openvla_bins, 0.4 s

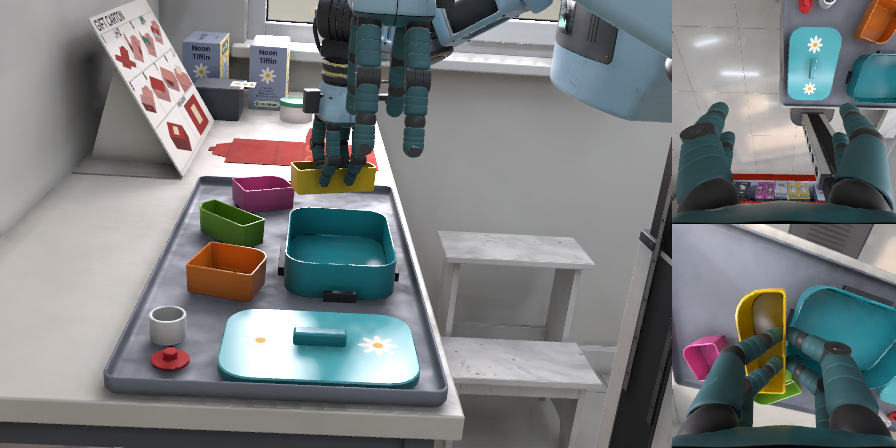R -1 -70 1088, -8 92 39, 31 39 -87, 0, tips 19 -6 130, 19 7 131, -19 7 131, -19 -7 130. L 38 -88 634, -6 93 36, -4 -36 93, 112, tips 19 66 131, 19 -66 131, -19 -66 131, -19 66 131. Base. Camera 422, 6 -93 -36

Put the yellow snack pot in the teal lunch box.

131 134 114 125 179 147 0 128 128 128 128 128 128 128 128 128 128 128 128 128 128 128 128 128 128 255 128 128 128 128 128 128 128 128 128 128 128 128 128 128 128
